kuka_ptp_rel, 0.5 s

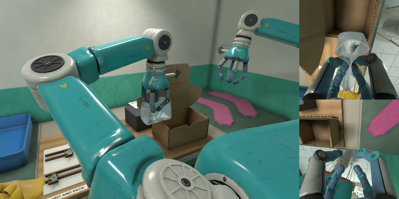R joints 111 55 -72 78 -58 96 -3, 504 -156 228, -5 26 -96, -57 -80 -19, 37, tips 0 -27 123, 24 0 123, 0 23 123, -23 0 123. L joints 103 55 -65 100 -74 102 -49, 456 165 168, 5 1 -100, -48 -88 -3, 8, tips 0 13 121, 5 0 121, 0 -8 122, -9 0 122. Torso joints 301. Base. Camera -68 334 415, 89 -26 -37, -28 -96 0

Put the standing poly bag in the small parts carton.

R: PTP_REL {A1 -0.07, A2 0.07, A3 -0.01, A4 0.16, A5 -0.01, A6 -0.09, A7 0.04}
R: GRIP(33.0)
R: SET_thumb({thumb_x 0.0, thumb_y 0.7, thumb_z 0.3})
R: SET_index({index_x 0.3, index_y 0.0, index_z 0.5})
R: SET_middle({middle_x 0.0, middle_y -0.4, middle_z 0.4})
R: SET_ring({ring_x 0.4, ring_y 0.0, ring_z 0.4})
L: PTP_REL {A1 4.93, A2 -14.37, A3 -2.48, A4 -11.00, A5 -6.45, A6 -1.45, A7 -1.57}
L: GRIP(0.0)
